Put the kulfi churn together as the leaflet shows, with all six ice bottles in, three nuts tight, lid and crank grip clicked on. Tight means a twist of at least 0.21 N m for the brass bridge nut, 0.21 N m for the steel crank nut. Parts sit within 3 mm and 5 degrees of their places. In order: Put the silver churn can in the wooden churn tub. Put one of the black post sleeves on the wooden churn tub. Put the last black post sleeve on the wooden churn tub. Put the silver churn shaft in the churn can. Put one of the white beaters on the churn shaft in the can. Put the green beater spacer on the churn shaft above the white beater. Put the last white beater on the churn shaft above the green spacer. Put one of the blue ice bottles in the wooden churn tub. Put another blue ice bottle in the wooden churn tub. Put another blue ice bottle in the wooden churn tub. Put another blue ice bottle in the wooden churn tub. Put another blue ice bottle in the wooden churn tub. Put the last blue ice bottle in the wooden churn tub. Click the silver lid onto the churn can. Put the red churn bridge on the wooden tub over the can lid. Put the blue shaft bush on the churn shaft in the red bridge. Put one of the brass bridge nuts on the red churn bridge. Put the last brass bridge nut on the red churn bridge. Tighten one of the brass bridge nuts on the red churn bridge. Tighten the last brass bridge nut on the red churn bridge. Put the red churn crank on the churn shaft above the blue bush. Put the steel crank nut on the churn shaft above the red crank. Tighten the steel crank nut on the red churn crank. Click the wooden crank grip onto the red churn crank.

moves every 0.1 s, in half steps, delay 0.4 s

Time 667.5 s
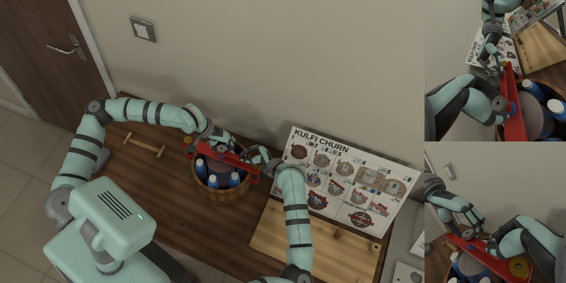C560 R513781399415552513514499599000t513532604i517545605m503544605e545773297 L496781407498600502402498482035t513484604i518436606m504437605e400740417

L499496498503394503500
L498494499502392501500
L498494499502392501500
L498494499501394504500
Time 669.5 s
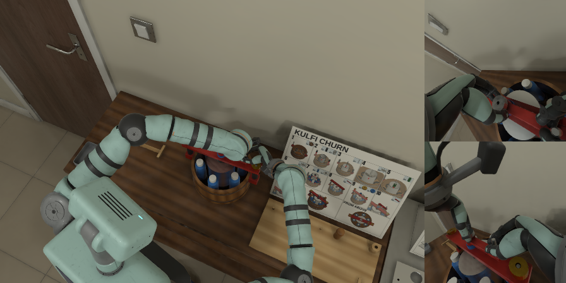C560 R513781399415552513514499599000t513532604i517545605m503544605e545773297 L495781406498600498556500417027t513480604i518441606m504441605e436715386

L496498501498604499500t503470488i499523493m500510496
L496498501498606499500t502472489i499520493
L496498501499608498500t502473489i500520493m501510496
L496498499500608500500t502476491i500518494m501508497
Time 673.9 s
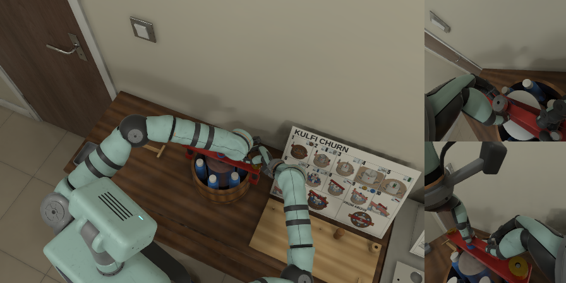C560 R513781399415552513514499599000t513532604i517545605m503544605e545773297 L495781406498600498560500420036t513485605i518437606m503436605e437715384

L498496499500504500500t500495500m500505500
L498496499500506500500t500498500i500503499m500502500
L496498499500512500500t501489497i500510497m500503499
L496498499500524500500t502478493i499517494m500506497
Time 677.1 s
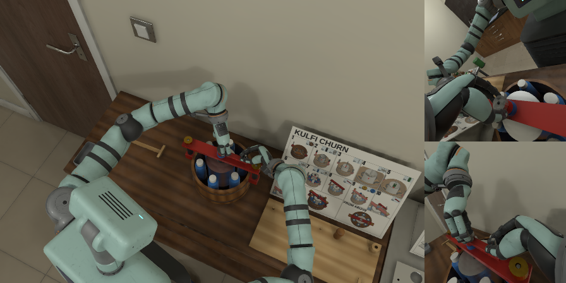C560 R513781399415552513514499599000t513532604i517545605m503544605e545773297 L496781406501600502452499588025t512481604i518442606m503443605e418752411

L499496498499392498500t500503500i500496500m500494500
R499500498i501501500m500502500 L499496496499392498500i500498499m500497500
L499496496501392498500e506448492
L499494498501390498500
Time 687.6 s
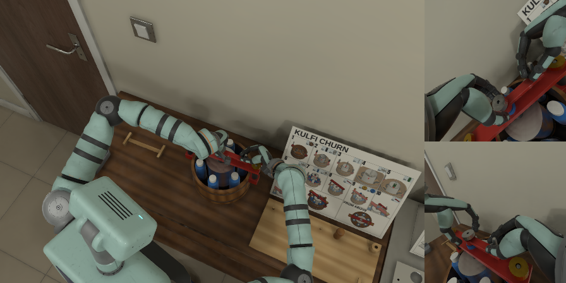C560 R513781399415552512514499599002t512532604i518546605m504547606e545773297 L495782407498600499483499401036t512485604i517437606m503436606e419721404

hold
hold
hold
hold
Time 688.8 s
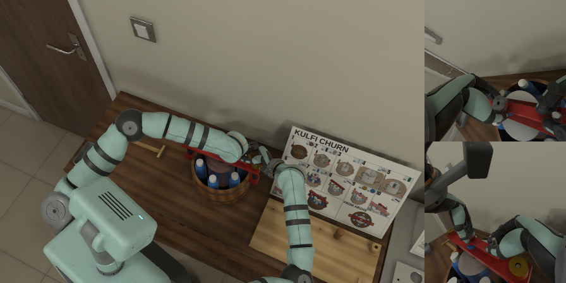C560 R513781399415552513514499599002t512532604i518546605m503546605e545773297 L495781406497600499544500410026t513481605i517441606m503442606e433716390

Rm501501501 L496498499498608499500t502477492i499518494m501508498
L496498499499610498500t502478493i498517494
R498498499 L498498499499612498500t502480494i498516495m500507498
L498498499498612499500t502483495i499513496m500505498
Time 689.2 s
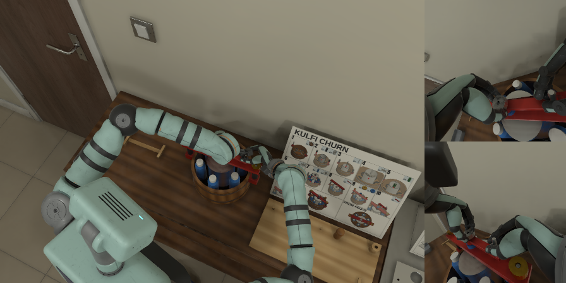C560 R513781399415552513514499599002t512532604i518546605m503547605e545773297 L495781406496600500511500401022t513478604i518443605m503444604e428717395

L498498499498612501500t502486496i500511497m500504499
L498498499500612500500t501488497i500510498m500503499
L498498499498612499500t500490498i500509498m500502499
L498500499498610499500
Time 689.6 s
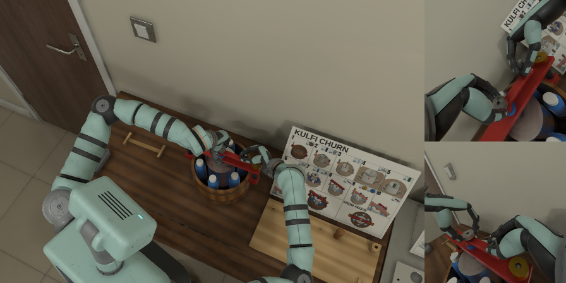C560 R513781399415552513514499599002t512532604i518546605m504547605e545773297 L495781407497600502432500426022t513479604i517443605m503444605e410728411

Rm499500501 L500500500498610499500t500490498
L499498498496612501500
L499498498496614501500
Rt501500500 L499498498498606501500t500489497i500510497m501503499
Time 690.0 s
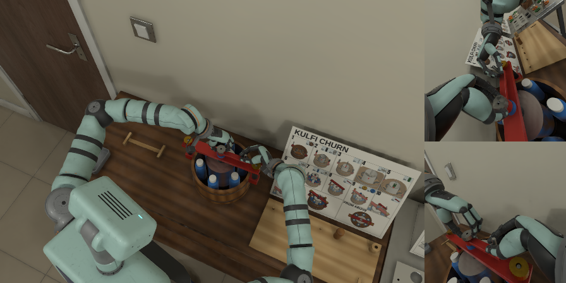C560 R513781399415552513514499599002t512532604i518546605m504547605e545773297 L495781407499600504400499502023t513479604i518442606m503444605e400742418

L499498496499566498500
R498498499m499501500
R496496499 Lt501486496i499512497m500504499
Rm499501500 Lt501483496i499513497m500505499
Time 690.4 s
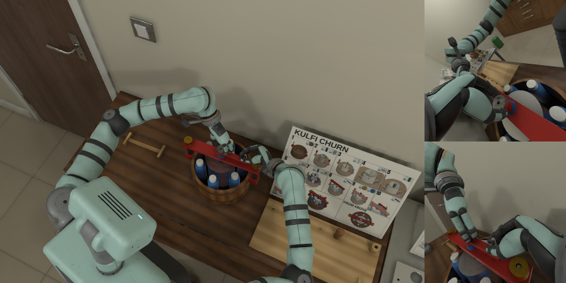C560 R513781399415552513514499599002t512532605i518546605m504546606e545773297 L496781406502600502436500577023t513479604i518442606m503444605e410751415

Lt501482495i499514496
R498498499m500501500 L498498501501494502500t501490498i500508498m500503499
L498498499501482502500t500499500i500501500m500500499
L496498499502456501500t500501500i500499500m500499500
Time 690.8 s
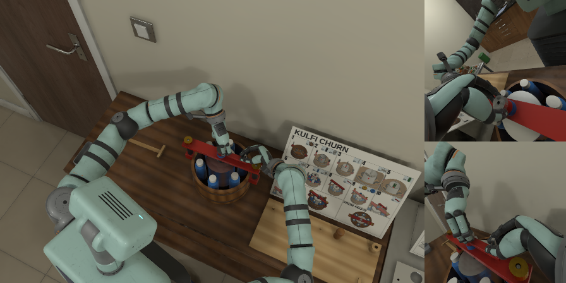C560 R513781399415552513514499599002t513532605i518546605m503546605e545773297 L496781406503600501451501587023t513479604i518442606m503444605e417751412

L496498499502420499500t501502500i500498500m500498500
L496498499500396500500t501502500i500498500m500498500
L496496499499390498500t501502500i500497500m500497500
L498496499499388498500t500504500i500496500m500495500
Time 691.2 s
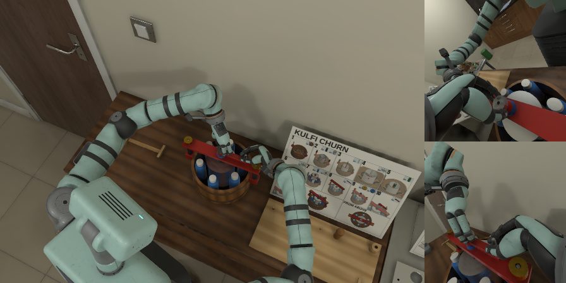C560 R513781399415552513514499599002t513532605i518546605m503547605e545773297 L496781406502600502442499582025t512480605i518442606m503443605e416751413

Rm501501500 L499496498499388498500
L501496496501388498500
L499496496502388499500
R499498498 L499494498502386499500
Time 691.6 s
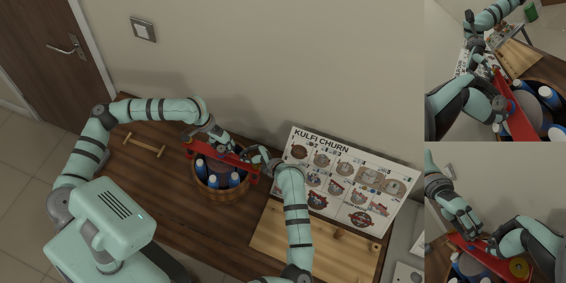C560 R513781399415552513514499599002t513532605i518546605m503547605e545773297 L495782407499600503402498518030t512482605i518439606m503440605e402747418

Rm500499500 L499494498502386499500
L499494498502386499500
R498498499m499499500 L499496498502386501500
L499496498502388501500
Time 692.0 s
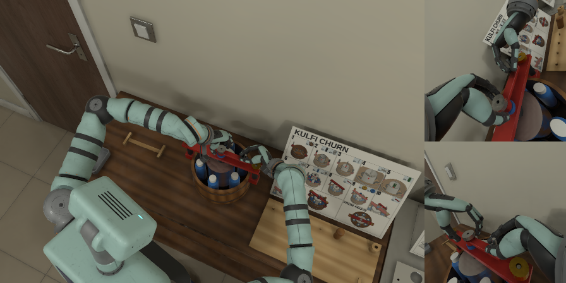C560 R513781399415552512514499599003t513532605i518546605m504547605e545773297 L495782407497600501422498438036t512485605i518436606m503437605e403733415

L498494499502388501500
R498500499 L498494499502408501500
L499494496502454501500
R496498499
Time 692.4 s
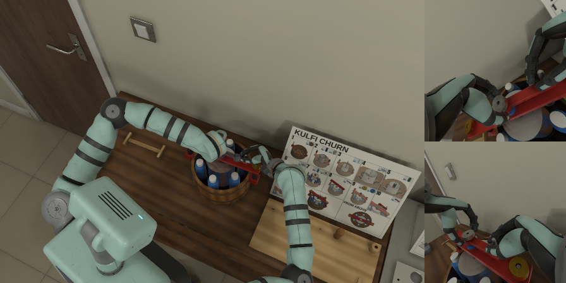C560 R513781399415552513514499599002t513532605i518546605m503547605e545773297 L495782407498600498507498400036t512485605i518436606m503437605e425717398

Rm500501501
Rt499500500 L496496501500500500500
hold
R498498499
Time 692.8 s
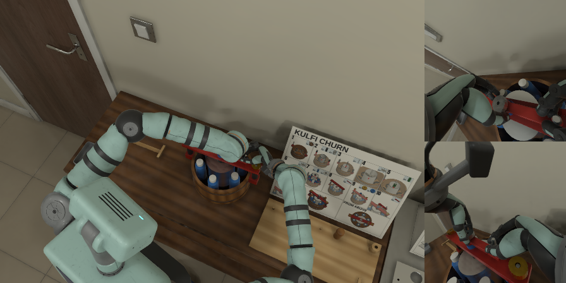C560 R513781399415552513514499599002t513532605i518546605m503546605e545773297 L495781406498600498548500412036t512485605i518436606m503437605e434715389

Rm500502501 Lt501494500i500507500m500505500
L498498499500502500500
L497498497500504500500t500494500i500507499m500505500
L497498497500504500500t500499500i500503499m501500500
Rm500502501 L498496499500508500500t501489497i499510497m500503499
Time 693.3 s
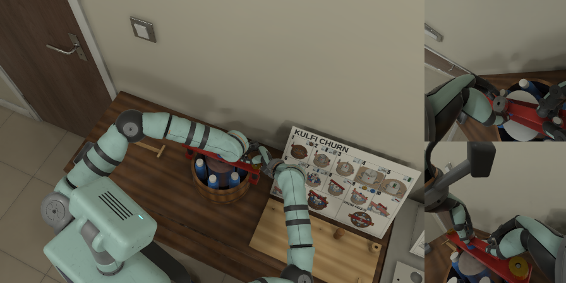C560 R513781399415552513514499599002t513532605i518546605m503546605e545773297 L495781406498600498548500412036t512485605i518436606m503437605e434715389

L498496499500514500500t502477493i499517495m500506498
L496498499500536500500t503471488i499521492m500509496
R496496499 L496498501500576500500t502473490i499521493m500508497
L494498502499604498500t502474490m501508497
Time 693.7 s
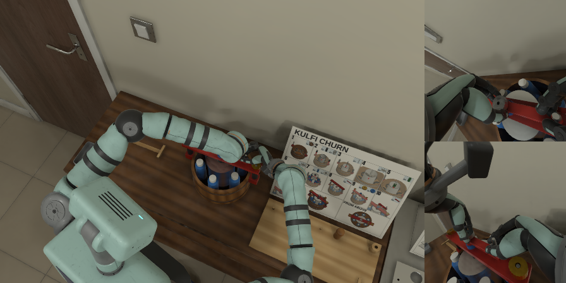C560 R513781399415552513514499599002t512532605i518546605m504546605e545773297 L495781406497600498546500411026t513480605i518441606m503442605e434715389

L494498500498612499500t502476492i498520494m501508498e413556588
L496498499498612501500t502479493i498517495m501507499
L498500501499614498500t501482494i498515495m500505498
L498500501499614498500t501485496i499512497m500504499
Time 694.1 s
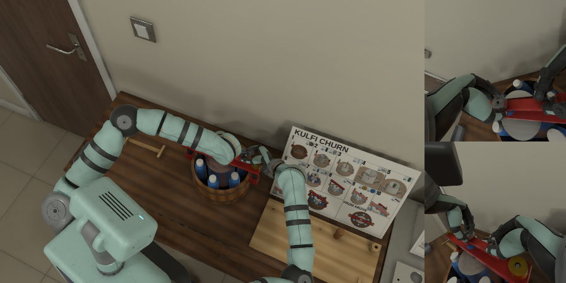C560 R513781399415552513514499599002t512532605i518546605m504547605e545773297 L495781406496600500505500400022t513477604i519443605m503443604e422718400

L496500501498614499500t500488497i499510497m500503499
L496500501498614499500t500490498i500509498m500502500
L496500501499614498500t500491498i500508498m500501500
Rm499501500 L498500501500614500500
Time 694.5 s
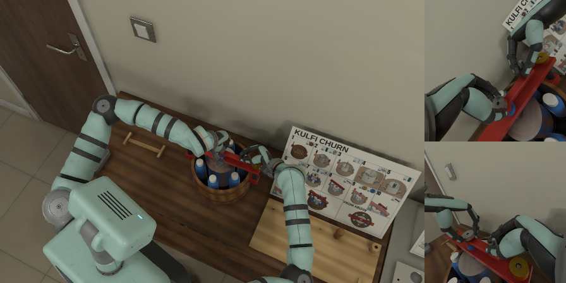C560 R513781399415552513514499599003t512532605i518546605m504547606e545773297 L495781406497600502435499424022t513478604i518443606m503443605e409729412

L498500501498614501500t499492498m501502499
L498500501496614501500t499491498i499509498
Rt500501500 L498500499498614501500t498490497i499510497m501503498
L499498498498592499500t497488497i499511497m500505498
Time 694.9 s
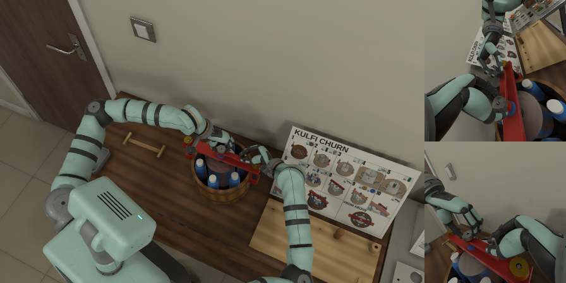C560 R513781399415552513514499599003t512532605i518546605m504547606e545773297 L495781406499600504400499501023t513479604i518443606m503443605e400743418

R499498498t501501500m500501501 L500498500498546499500t497487496
L499498498500512500500t497484495i499512496m500506498
L499498498t497483495
R498498501
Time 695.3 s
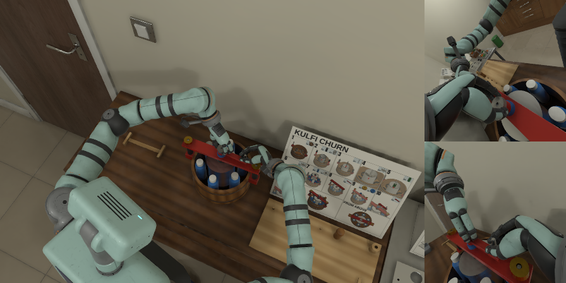C560 R513781399415552513514499599003t512531605i518546605m503547605e545773297 L495781406502600503436499577023t515478604i518444606m504442605e412751414

Rt500502499 L500498500501494502500t498491497i500507498m500503499
L502498499501482502500t500499500i500501500m500501500
L502498499501456502500t500501500i500499500m500499500
L499498498501418502500t500501500i500498500m500498500
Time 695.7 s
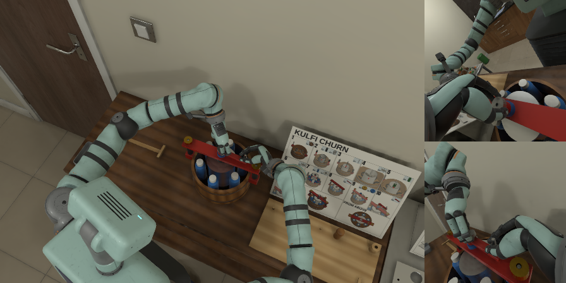C560 R513781399415552513514499599003t513531605i518546605m503547605e545773297 L495781406503600501453501588022t515478604i517444605m503443605e417751412

Rm501500500 L498498499500394500500t500501500i500498500m500497500
L496496499499388498500t500502500i500498500m500497500
Rt499500500 L496496499499386498500t499504500i500494500m500496500
L497498497500386500500
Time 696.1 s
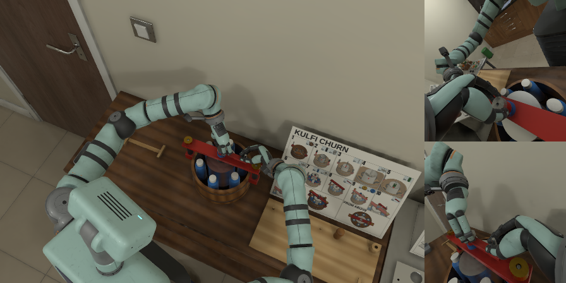C560 R513781399415552513514499599002t513533604i518546605m503547606e545773297 L496781406501600503433499574026t515480604i518442606m503442605e410750415

L501498496499388498500t498503500i500495499
Rt500499500 L501496498499388498500i500499499
Rm499499500 L499496498500386500500i500501500
L499496498502384499500
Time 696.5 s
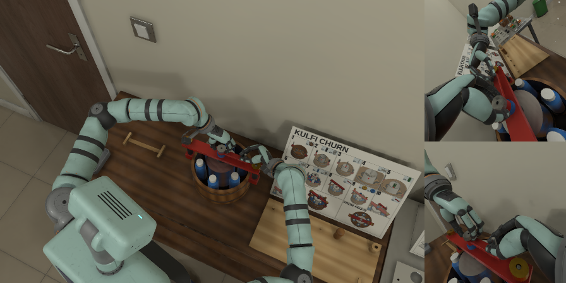C560 R513781399415552513514499599001t513533604i518546605m504547606e545773297 L495782407499600503400498509031t515482604i518439606m503439605e400744418

R498498499 L499496498504386499500
L498494499502386501500
L496494501502386501500
L498494501502386501500
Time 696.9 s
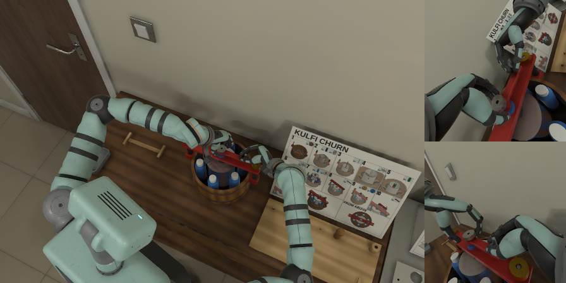C560 R513781399415552512514499599002t512532604i518546605m504547605e545773297 L495782407497600500428498431036t513485604i518435605m503437605e406730413

L498494499502406501500
Rm500501500 L499492498502452501500
hold
R496498499
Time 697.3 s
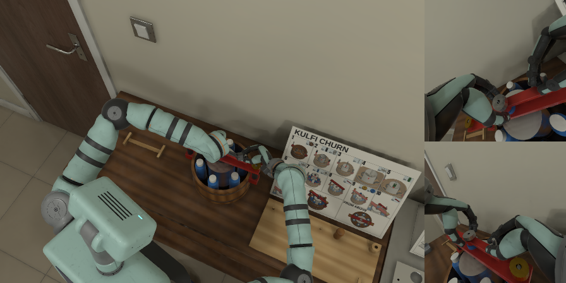C560 R513781399415552513514499599002t512532604i518546605m503546605e545773297 L495782407498600498506498400036t513485604i518436605m503437605e424717399

hold
Lt500499500i500501500
L498498499502500499500t500495500i500505500m500504500
L498498501502502499500i500505500
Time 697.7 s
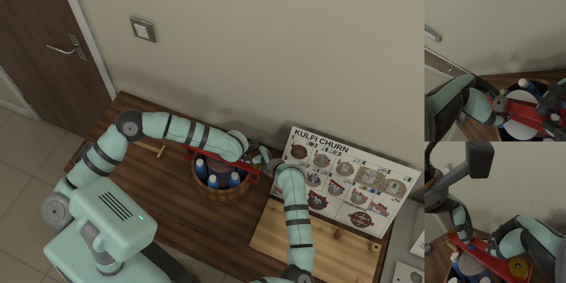C560 R513781399415552513514499599002t513532604i518546605m503546605e545773297 L495781406498600498547499412036t513485604i518436605m503437605e433715389

Rm500501501 L498498501502504499500t500495500i500505500m500504500
L498498501500504500500t500496500i500505500m500504500
L496498499500510500500t499500500i500501500m500499500
L496498499500516500500t501488497i499508498m500503499
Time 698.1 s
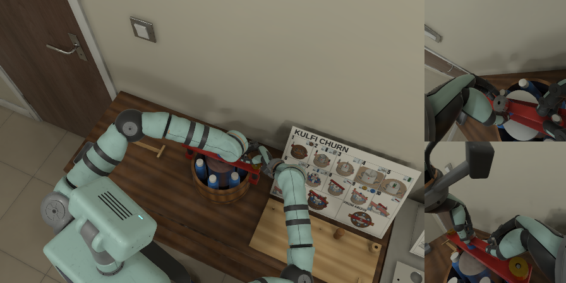C560 R513781399415552513514499599002t513532604i518546605m503546605e545773297 L495781406498600498547500412034t513484604i518438605m503437605e434715389

L496498501500544500500t502477493i499515495m500506498
L498498501500582500500t502473490i499518494m500508498
L496498499500606500500t502474490i500519493
L496498499498612499500m501506498
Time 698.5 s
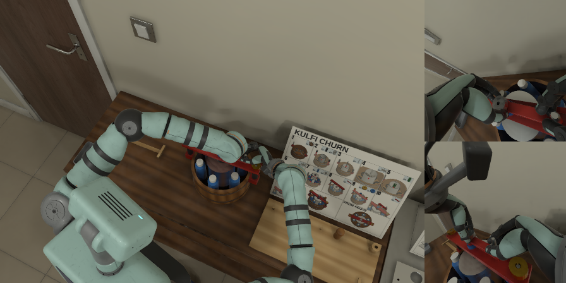C560 R513781399415552513514499599002t513532604i518546605m504546605e545773297 L495781406498600499542500409026t513480605i518442606m503442605e433715390

L496498501498612499500t501477492i499518494
Rm500502501 L498498501499614498500t500479493i499516495m501505498
Rm500503501 L498498501499614498500t500482494i499514496m500504498
R498498499 L498498501498614499500t500484495i500512497m500503499
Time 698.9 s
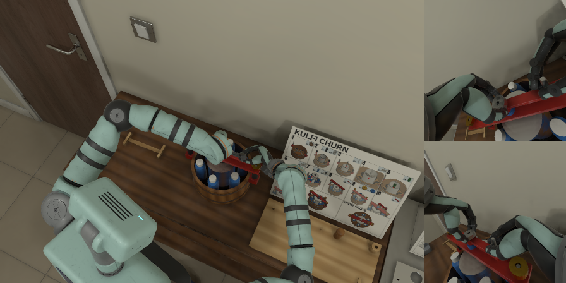C560 R513781399415552513514499599002t513532604i518546605m504546605e545773297 L495782407497600501489500401022t514477604i518442605m503443604e422718401

Rt500501500 L498498501498612499500t500486496i499511497
L498498501499614498500t499487496m501503499
L500500500499612498500t499488497m501502499
R499496498m499503502 L500500500498612499500
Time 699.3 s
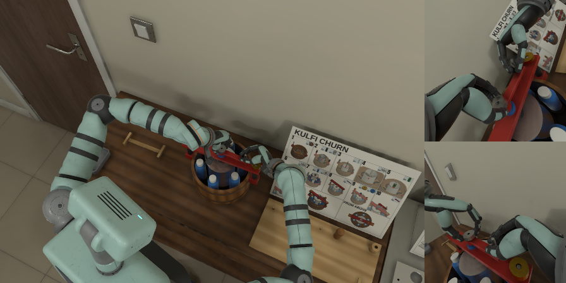C560 R513781399415552513514499599002t513531604i518546605m504546605e545773297 L495781407498600502412499453022t514478604i518442605m503443604e401736416

L499498498498614501500t499485496i500513497m500503499
L499498496498614501500t500483495i500514496m500504499
R498500499 L499500496498584499500t500482494m500505499
L499498496499538498500t500480493i499517495m500507498
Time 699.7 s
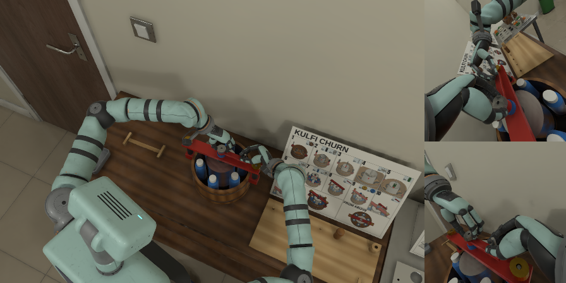C560 R513780399415552513514499599002t513532604i518546605m504546605e545773297 L496782407500600503403499525023t514478604i517442605m504443604e401745418

R496498499 Lt497480493i499516495
R498496501m500503501 L499498498501502502500t496481494
R498498501
Lt496482494i500513496m501505498
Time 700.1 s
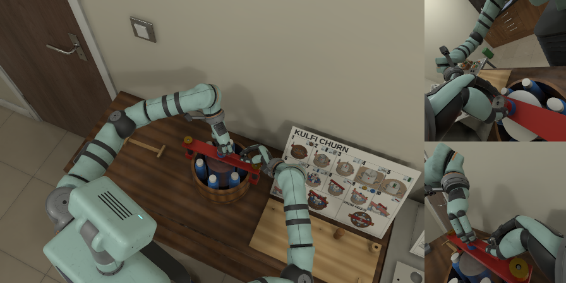C560 R513780399415552513514499599002t513532604i518546605m503546605e545772297 L496782406503600501448501586023t516478604i518443605m503443604e416750412

Lt496482495m501505499
hold
hold
hold
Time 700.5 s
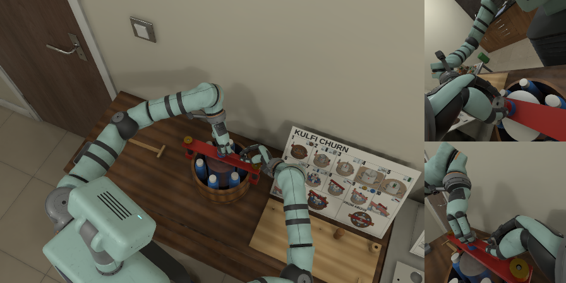C560 R513780399415552513514499599003t513532604i518546605m503547606e545772297 L496782406502600501452500588022t515478604i518443605m503443604e418750412

Rm500501500 L498498499500486500500t498485496i499510498m500505499
L498498499500468500500t499494498i499504499m500502499
L498498501501434502500t501500500i500499500m500499500
L498498501501404502500t501501500i500499500
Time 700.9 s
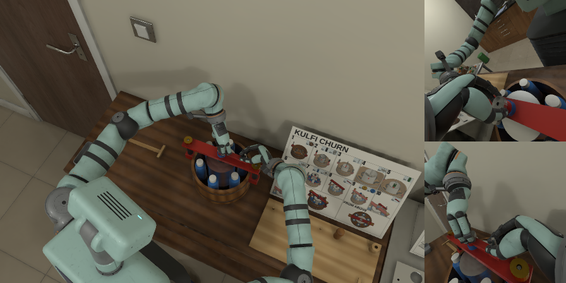C560 R513780399415552513514499599003t513532604i518546605m503548606e545772297 L496781406502600501452500588023t514479605i519444605m503443605e418750412

Rm500499500 L498498499500392500500t502502500i500499500m500498500
L496498499499388498500t501502500i500498500m500498500
L498496499499388498500t500505500i500495500m500495500
Rm500499500 L499496496499388498500i499495499m500495500
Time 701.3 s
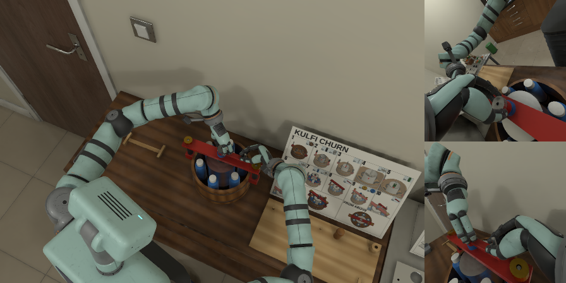C560 R513780399415552513514499599003t513532604i518546605m503548606e545772297 L496781406501600502430499572024t512480604i519443606m503442605e411750415

L499496496501388498500m500497500
L499496498501388498500i499499500
R499498498 L499498498502388499500t499500500
L499498498502388499500
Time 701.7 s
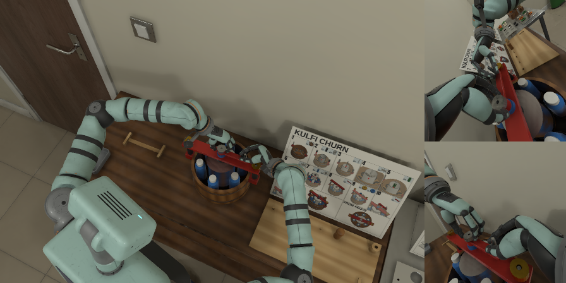C560 R513780399415552513514499599002t513532604i518546605m504547605e545772297 L495782407498600503400498497030t514482605i519439606m503439605e400741417

L499496498502388499500
Rm499499500 L498496499502388501500
L498494501502388501500
L500494500502396501500
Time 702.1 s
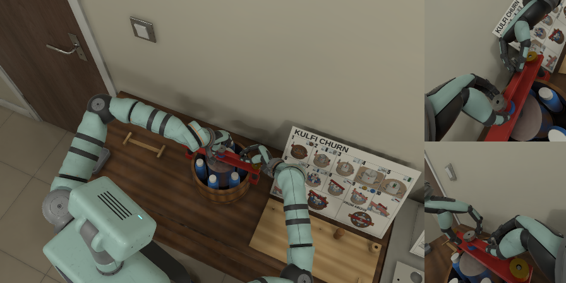C560 R513780399415552513514499599002t513532604i518546605m504547605e545772297 L495782407497600500436499423037t513485605i518436605m503436605e409727411

L499494498502434501500
hold
hold
hold
